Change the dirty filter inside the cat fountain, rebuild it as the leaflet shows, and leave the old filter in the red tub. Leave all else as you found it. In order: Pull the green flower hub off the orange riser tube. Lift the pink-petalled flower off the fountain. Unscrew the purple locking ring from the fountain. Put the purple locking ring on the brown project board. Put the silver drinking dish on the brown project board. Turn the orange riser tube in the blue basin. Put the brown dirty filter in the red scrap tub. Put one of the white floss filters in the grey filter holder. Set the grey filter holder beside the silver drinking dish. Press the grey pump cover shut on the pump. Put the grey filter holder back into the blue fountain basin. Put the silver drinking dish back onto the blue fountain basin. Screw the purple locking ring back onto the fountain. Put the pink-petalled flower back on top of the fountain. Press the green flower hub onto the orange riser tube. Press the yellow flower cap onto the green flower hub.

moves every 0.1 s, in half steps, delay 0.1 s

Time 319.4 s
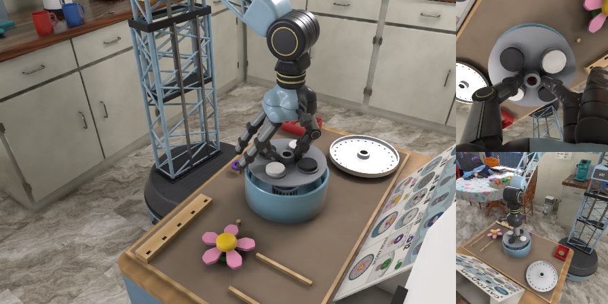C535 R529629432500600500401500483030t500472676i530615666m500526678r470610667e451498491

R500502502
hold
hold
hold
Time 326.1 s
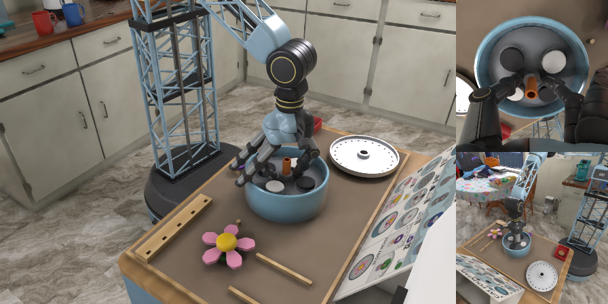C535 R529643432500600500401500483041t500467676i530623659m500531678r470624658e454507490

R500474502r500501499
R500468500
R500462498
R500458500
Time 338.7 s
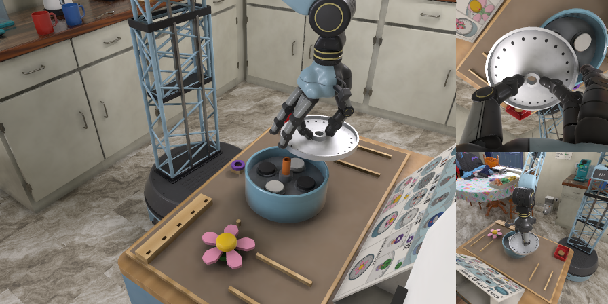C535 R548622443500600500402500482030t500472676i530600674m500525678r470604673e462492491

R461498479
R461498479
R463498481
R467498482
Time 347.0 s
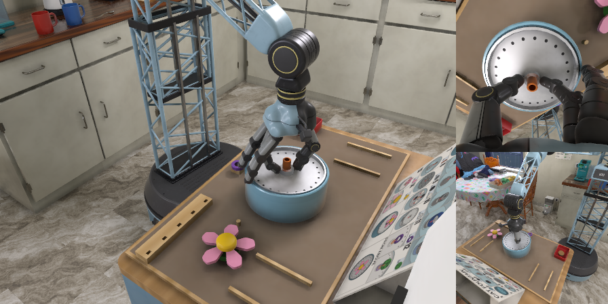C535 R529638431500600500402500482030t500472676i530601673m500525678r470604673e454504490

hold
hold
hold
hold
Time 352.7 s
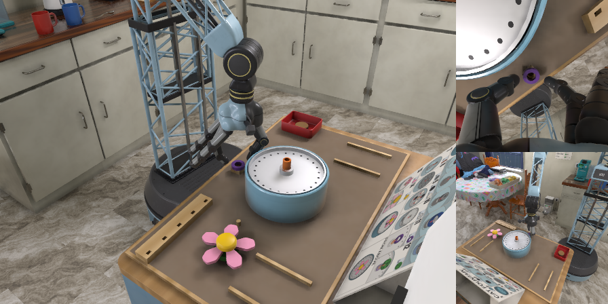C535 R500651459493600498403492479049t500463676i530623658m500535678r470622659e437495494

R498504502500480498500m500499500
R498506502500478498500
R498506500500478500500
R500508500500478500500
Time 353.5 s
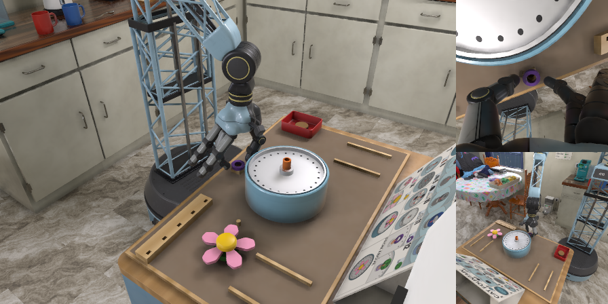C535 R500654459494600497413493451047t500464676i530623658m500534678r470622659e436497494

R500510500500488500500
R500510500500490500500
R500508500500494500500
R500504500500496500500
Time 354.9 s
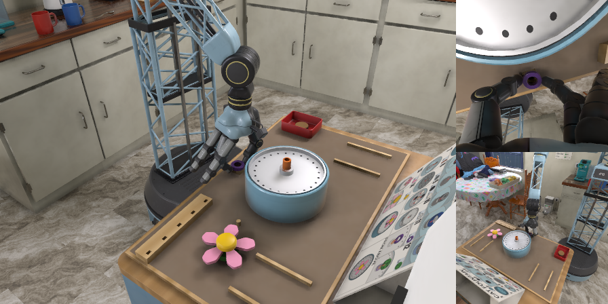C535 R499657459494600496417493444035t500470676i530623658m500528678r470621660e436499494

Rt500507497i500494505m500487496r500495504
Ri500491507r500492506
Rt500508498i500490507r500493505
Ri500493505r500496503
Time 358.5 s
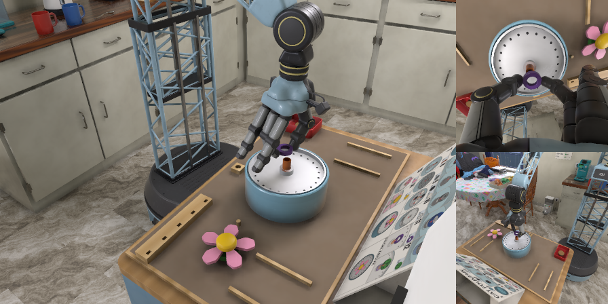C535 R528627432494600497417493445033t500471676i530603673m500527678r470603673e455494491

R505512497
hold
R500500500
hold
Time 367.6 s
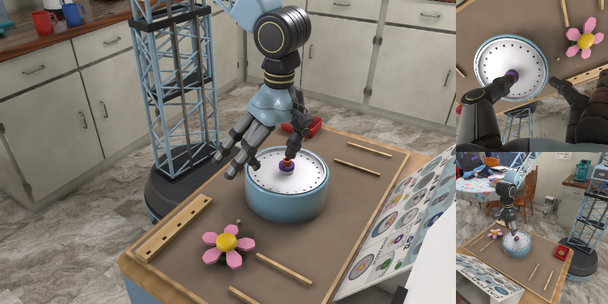C535 R518625419497600499409497458070t500452676i530625657m500546678r470625657e450498491

R457502444501518496500t500498500m500502500
R459500446501518496500t500495500m500505500
R460500450500516498500t500498500m500502500
R463504455500514498500t500495500m500504500
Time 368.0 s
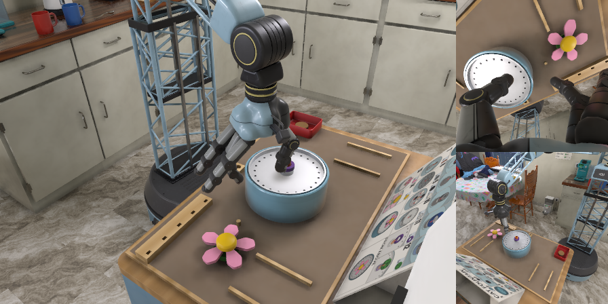C535 R509625407500600501405500470077t500449676i530625657m500549678r470625657e449504491

R465512457498514500500t500498500m500502500
R467518458498514500500t500495500m500505500
R468524460500512502500t500498500m500502500
R470526460500512502500t500495500m500504500
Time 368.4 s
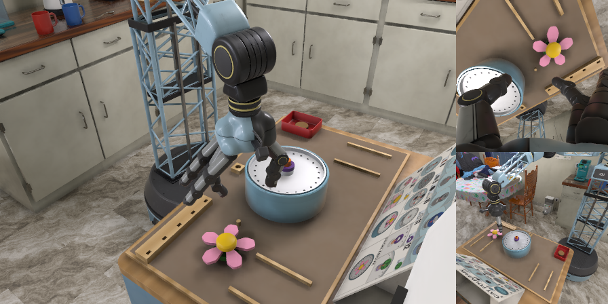C535 R502628399500600501402501479084t500446676i530625657m500553678r470625657e451512491

R474526463498512502500t500498500m500502500
R476528465498512500500t500495500m500505500
R475528467498510500500t500498500m500502500
R477528470498508502500t500495500m500505500
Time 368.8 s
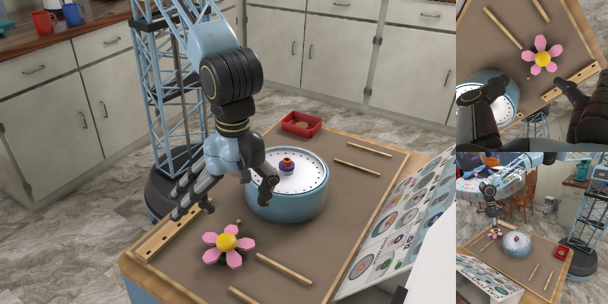C535 R497634391501600501401501487091t500442676i530625657m500556678r470625657e456522491

R481526472498508502500t500498500m500502500
R482524476500508502500t500495500m500505500
R487520481500506500500t500493500m500507500
R494512489t500490500m500510500
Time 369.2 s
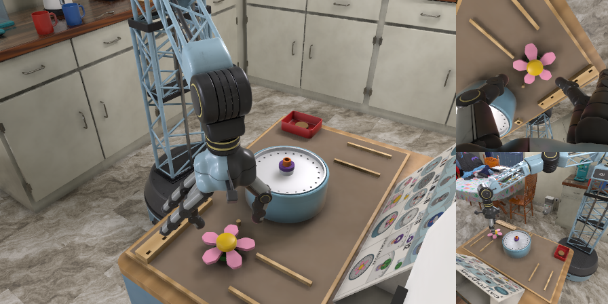C535 R493639387501600501400501492100t500438676i530625657m500561678r470625657e465532492

R497504495498502502500t500488500m500511500
Rt500487500m500511500
Rt500486500m500511500
Rt500488500m500512500
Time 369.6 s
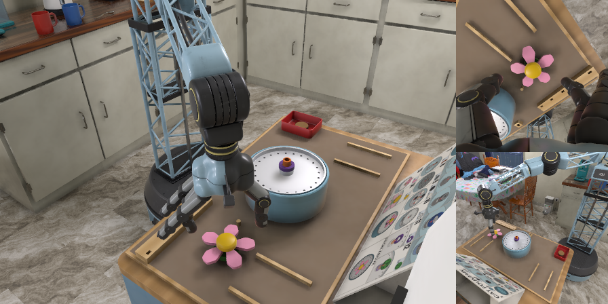C535 R493639386500600500400500493127t500424676i530625657m500574678r470625657e466532492

Rt500489500m500511500
Rt500494501i500498502m500508500r500498502
Rt500494500i500491508m500505500r500490508
Rt500494500i500479515m500504500r500478515
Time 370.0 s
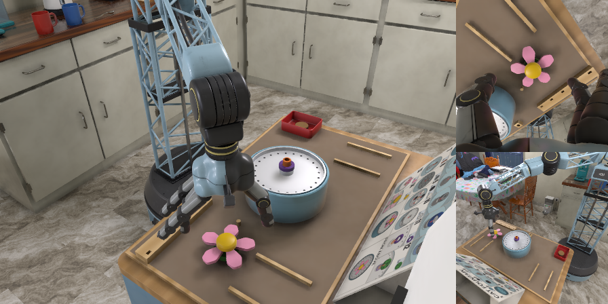C535 R493639386500600500400500493149t500414677i530623659m500586678r470622659e466532492

Rt500494499i500471518m500504500r500473517
Ri500475514r500475514
Ri500484508
Rt500499500
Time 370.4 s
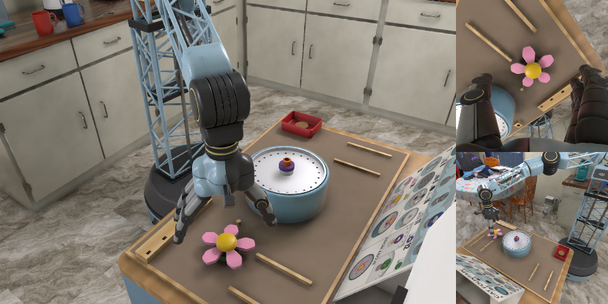C535 R493639386500600500400500493152t500408676i530594677m500590678r470594677e466532492

hold
Ri500499500
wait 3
R500502500
hold
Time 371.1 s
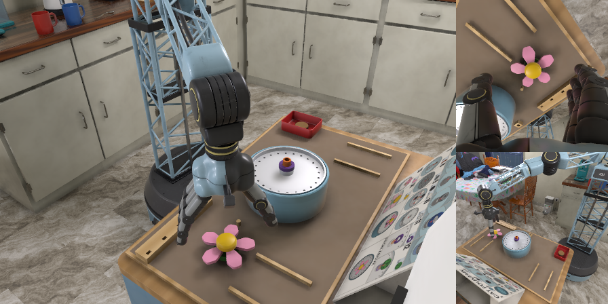C535 R493639386500600500400500493152t500408676i530591678m500590678r470591678e466532492

R502504500
R502504500e496502499
R502506502
R500506502
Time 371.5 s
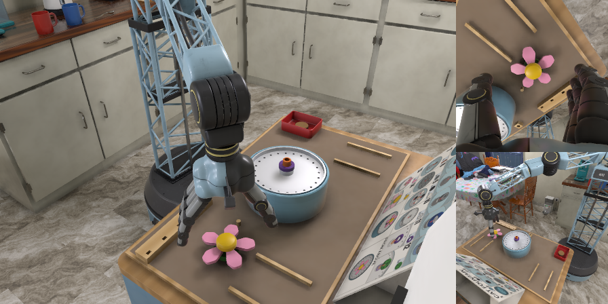C535 R493641386500600500400500493152t500408676i530591678m500590678r470591678e466533492

R498504500
R500508502e500510500
R500508500
R500508500e498508500
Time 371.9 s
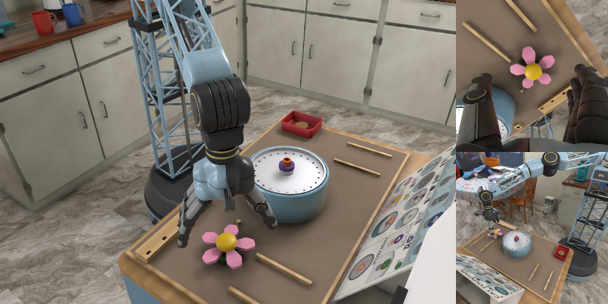C535 R493642386500600500400500493152t500408676i530591678m500590678r470591678e466535492

R500506500
R500510500e498510500
R500508500
R500512500
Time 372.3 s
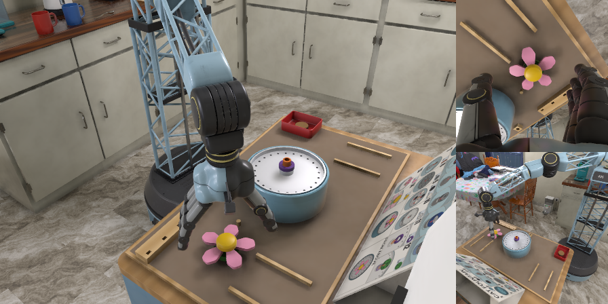C535 R493644386500600500400500493152t500408676i530591678m500590678r470591678e466537492

R500508500e500510500
R502512502
R500510500e494510499
R500510500
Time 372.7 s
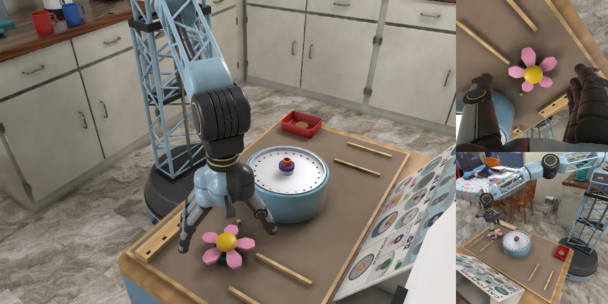C535 R493646386500600500400500493152t500408676i530591678m500590678r470591678e466539492

R500512500e498512500
R500510500
R500510500
R500510500e500510500
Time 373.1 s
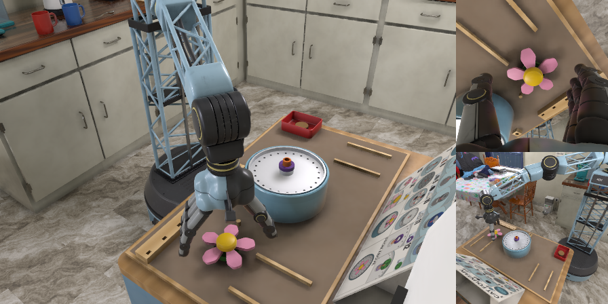C535 R493648386500600500400500493152t500408676i530591678m500590678r470591678e466541492

R502512502
R500512502
R500506500e498510500
R500510500
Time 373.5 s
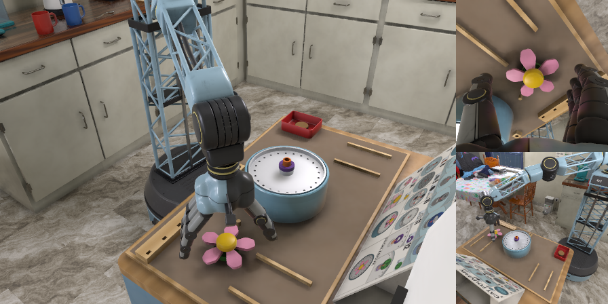C535 R493650386500600500400500493152t500408676i530591678m500590678r470591678e466543492

R500512500e498512500
R500510500
R500508502
R500506500e498508500
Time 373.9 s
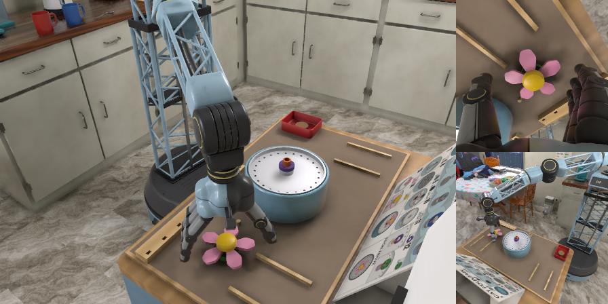C535 R493653386500600500400500493152t500408676i530591678m500590678r470591678e466545492

R500508500
R500508500
R500504500e500506500
R500506500e498508500
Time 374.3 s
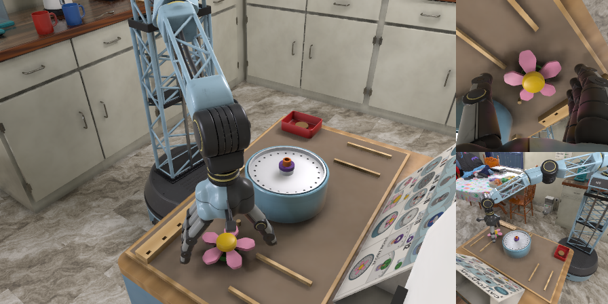C535 R493654386500600500400500493152t500408676i530591678m500590678r470591678e466547492

R500508500
hold
R500502502
R500502500
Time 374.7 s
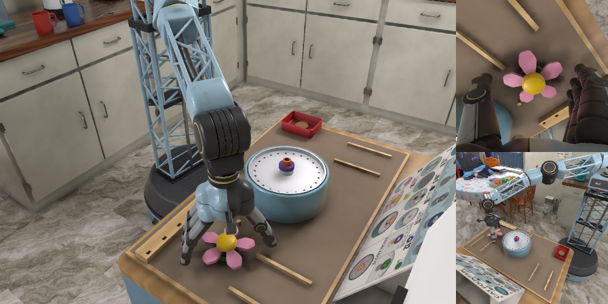C535 R493655386500600500400500493152t500408676i530591678m500590678r470591678e466548492

R500504500
hold
hold
hold
Rt500502500i500498500m500498500r500497500
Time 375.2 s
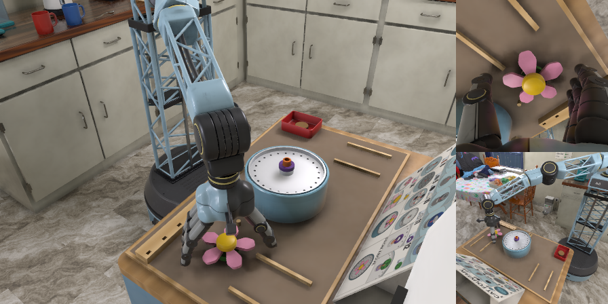C535 R493656386500600500400500493152t500408676i530591678m500590678r470591678e466548492

Rt500505500i500494500m500495500r500494500
Rt500508500i500491500m500492500r500491500
Rt500510500i500490500m500490500r500490500
Rt500510500i500490500m500489500r500490500
Rt500509500i500496500m500491500r500496500
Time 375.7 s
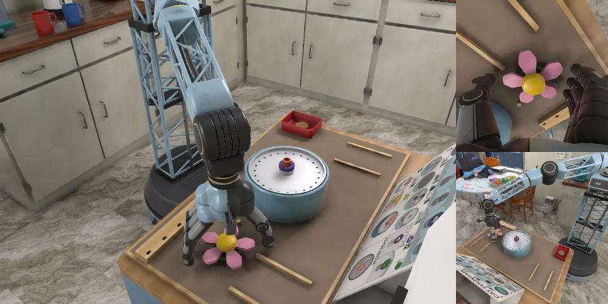C535 R493656386500600500400500493140t500417677i530580678m500580679r470579678e466548492

Rt500506499i500496499m500497499r500496499
Rt500497500i500500499m500502500r500500499
Rt500503502i500494501m500497501r500495501
Rt500498499i500498500m500499499r500498500
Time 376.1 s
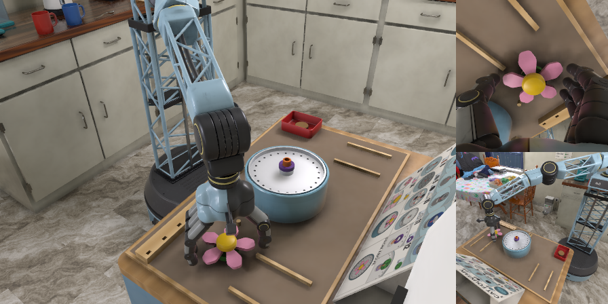C535 R493656386500600500400500493127t500423677i530572678m500572678r470572678e466548492

Rt500503499m500498499
Rt500507500i500496500m500499500r500496500
Rt500519501i500491501m500493501r500491501
Rt500501500i500500501m500499500r500501500
Rt500496499i500504500m500502500
Rt500491498r500506499
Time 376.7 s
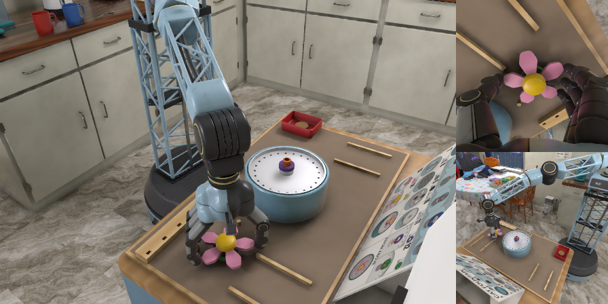C535 R493656386500600500400500493115t500432677i530569679m500569679r470569679e466548492

Rt500495499
Rt500502500i500499500m500498500r500498500
Rt500507500i500496500m500496500r500495500
hold
Rt500504500i500496500m500496500r500495500
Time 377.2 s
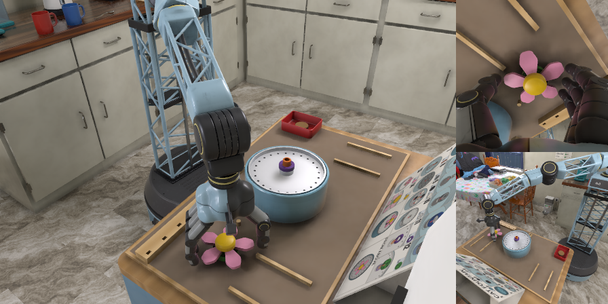C535 R493656386500600500400500493118t500429676i530570678m500570678r470570678e466548492

Ri500496500m500496500
hold
Rt500497500i500501500m500501500r500499500
Rt500501500i500499500m500500499r500497500
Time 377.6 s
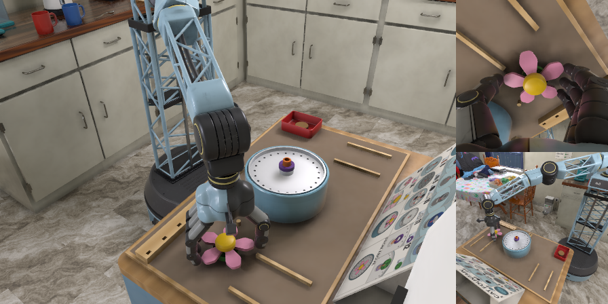C535 R493656386500600500400500493113t500431676i530567678m500567678r470567678e466548492

Rm500499500
Rt500503500
Rt500503500i500498500m500498500r500497500
hold
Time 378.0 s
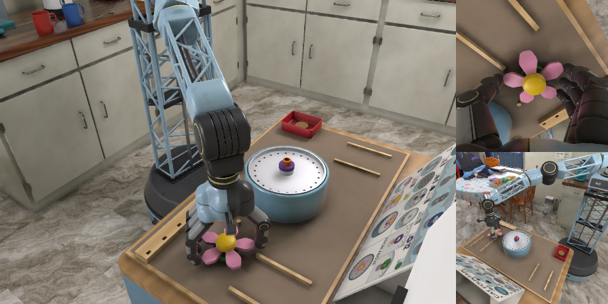C535 R493656386500600500400500493112t500431676i530567678m500566678r470565678e466548492

Rt500501500i500499500m500499500r500501501
hold
Rm500501500
hold
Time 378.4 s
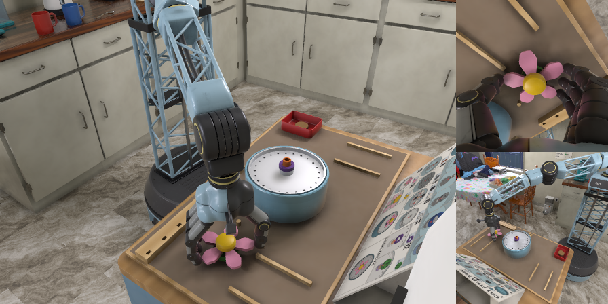C535 R493656386500600500400500493110t500432676i530566678m500565678r470566679e466548492

Rr500499500
hold
hold
hold
Ri500499500
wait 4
Rt500501500i500498500
hold
hold
Ri500499500m500498500
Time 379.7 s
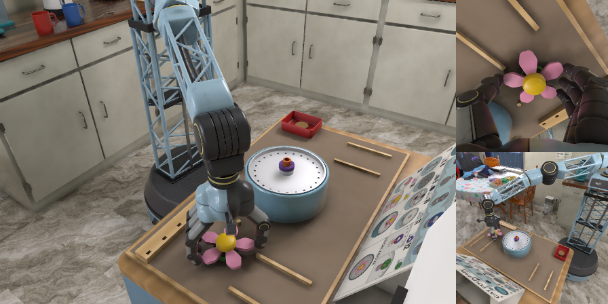C535 R493656386500600500400500493110t500432676i530566678m500565678r470566679e466548492

Rt500501500i500501500m500496500r500496500
Rt500500499
Rt500500499r500501500
Rt500504500i500498500m500499500r500501500
Rt500504501
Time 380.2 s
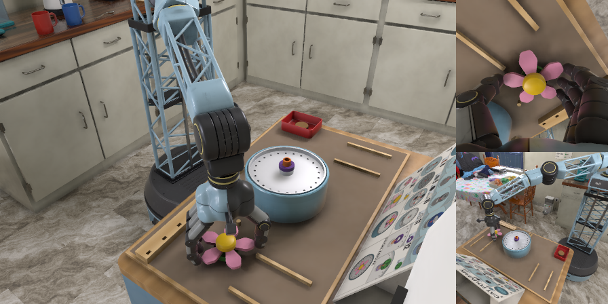C535 R493656386500600500400500493107t500432675i530566678m500562678r470565678e466548492

Rt500504501i500497500r500499500
Rr500498500
Ri500497500
hold
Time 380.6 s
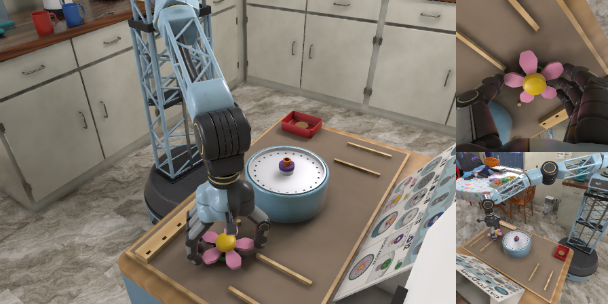C535 R493655386500600500400500493106t500433676i530565678m500562678r470565678e466548492

hold
hold
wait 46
R500494502
R500486502500498500500
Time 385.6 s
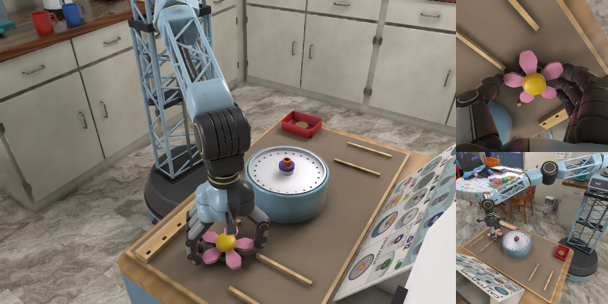C535 R493655386500600500400500493106t500433676i530565678m500562678r470565678e466548492

R500478502t500503500m500499500r500498500
R499476504t500503500
R499472504i500497500
R499470504t500503500m500499500
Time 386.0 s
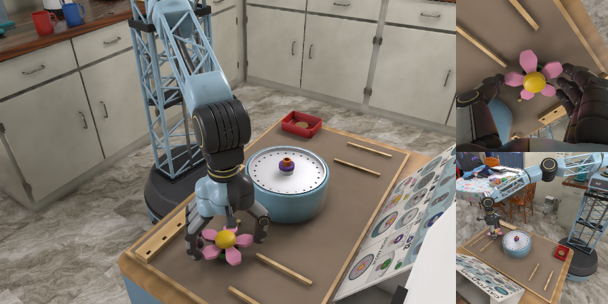C535 R493651387500600500400500492104t500434676i530565678m500562678r470565678e461543491

R501468504r500498500
R503468505
R503464505
R503464507
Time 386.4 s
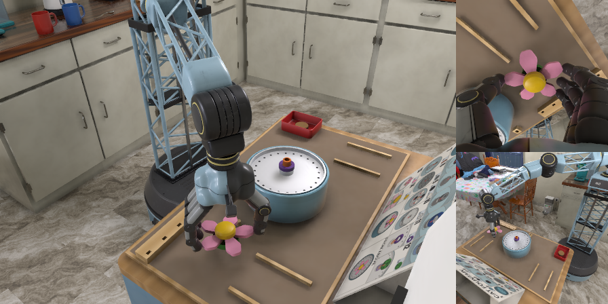C535 R493644387500600500400500492104t500434676i530565678m500561678r470564678e458536490

R503462507
R503462509
R505464509
R505466509
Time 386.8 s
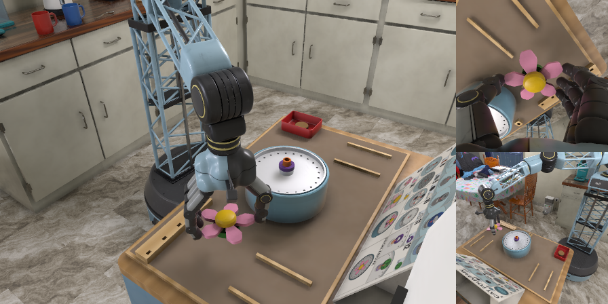C535 R494637389500600500400500492104t500434676i530565678m500561678r470564678e454529490

R506468511
R508468514
R513470517502502498500
R519470520
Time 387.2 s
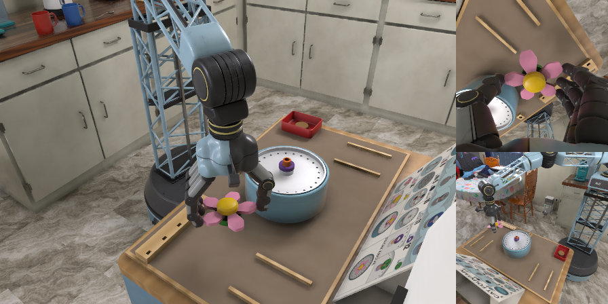C535 R496631391500600500400500492104t500434676i530565678m500561678r470564678e450523491

R522470524
R524470527500502500500
R525472529
R527478531
